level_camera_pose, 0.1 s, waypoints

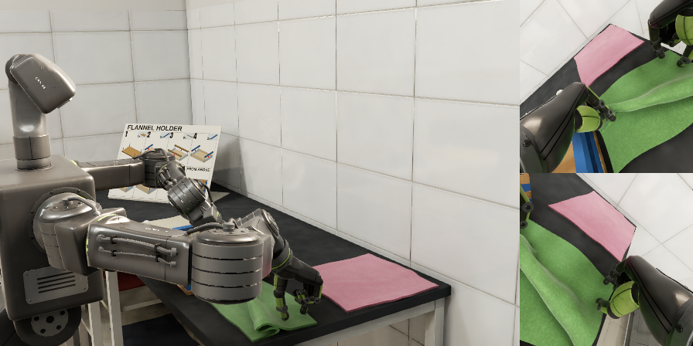R 53 522 1094, -5 100 5, 84 2 55, 17, tips 15 25 124, 16 69 126, 6 43 75, -10 40 66, -21 39 60. L -63 506 1232, 1 100 -7, -92 -2 -39, 0, tips 12 -55 120, 22 -43 123, 6 -71 124, -10 -43 56, -22 -42 51. Base. Camera 549, -1 21 98, 100 3 0
R513631524495600505584502555017t500500500i500500500m500500500r500500500l500500500 L484626558501600493408498461000t500500500i500500500m500500500r500500500l500500500 B500500500

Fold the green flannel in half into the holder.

R514634524495600505584502554017t500499501 Lt507476486i495513493m500513496
